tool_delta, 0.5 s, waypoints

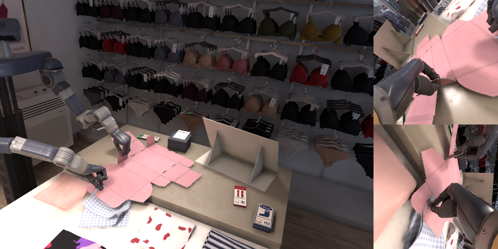R -348 808 1003, 41 88 -23, 44 3 90, 0, tips 14 42 124, 17 52 126, 7 44 68, -10 41 61, -21 40 55. L -292 755 1227, 6 99 11, -91 1 42, 0, tips 14 -38 124, 23 -49 125, 6 -52 125, -10 -42 56, -22 -42 51. Base. Camera 820, 3 41 91, 100 -7 0

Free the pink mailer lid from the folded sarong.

R480507463500500500509t501489500i499511500m500500506r500499504l500500504 L500500500500501500500t506471487i497513494m499513493r500500500l501501501 B500500500
